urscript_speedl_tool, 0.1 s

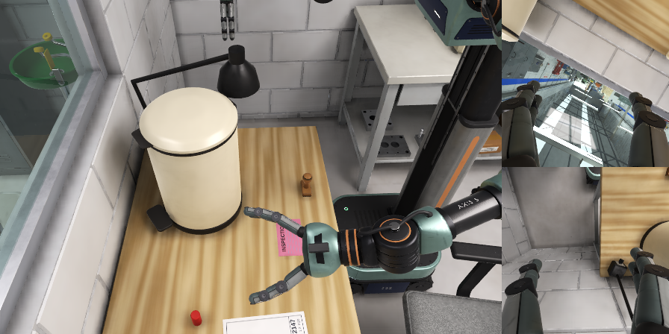R -85 606 1205, 0 100 0, 3 0 -100, 126, tips 0 -75 146, 12 74 147, -12 74 147. L -3 601 347, -95 28 10, 3 44 -90, 126, tips 0 75 145, 12 -74 147, -12 -74 147. Camera 985, -1 73 68, 100 2 0

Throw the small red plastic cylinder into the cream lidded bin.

speedl(in_tool([0.007, 0.001, 0.119, 0.00, 0.00, 0.00]), a=5) # right
rq_move(0) # right
set_thumb([0.000, 0.000, 0.000]) # right
set_index([0.000, 0.000, 0.000]) # right
set_middle([0.000, 0.000, 0.000]) # right
speedl(in_tool([0.102, 0.046, 0.035, 0.00, 0.00, 0.00]), a=5) # left
rq_move(0) # left
set_thumb([0.000, 0.000, 0.000]) # left
set_index([0.000, 0.000, 0.000]) # left
set_middle([0.000, 0.000, 0.000]) # left
